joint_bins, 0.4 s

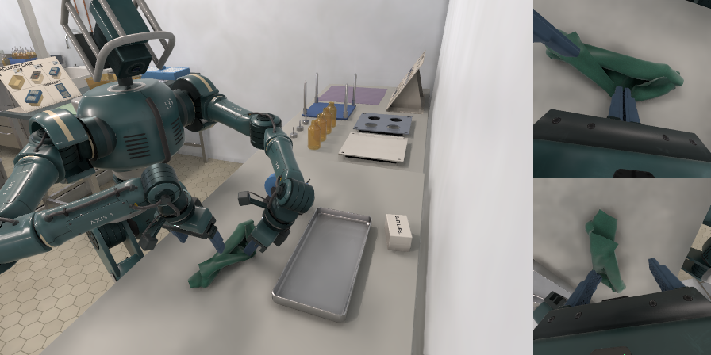R joints 77 47 -71 109 101 -85 -45, 415 -120 952, -10 38 -92, -96 -26 0, 90. L joints 85 -3 -93 40 -62 102 -120, 476 -28 900, -54 -15 -83, -27 96 0, 2. Torso joints 356. Base. Camera 933 -485 1440, -57 67 -48, 77 63 -5

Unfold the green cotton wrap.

128 116 126 132 122 131 144 215 128 128 128 128 128 128 128 8 128 128 128 128
